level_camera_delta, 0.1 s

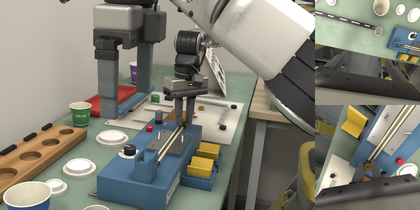R 86 355 934, 0 100 0, -89 0 -45, 21. L -34 149 477, 0 100 0, 31 0 95, 110. Base. Camera 1261, 1 32 95, 100 -4 0

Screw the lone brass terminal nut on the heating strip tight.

R500500501500518500497 L500500500 B500500500
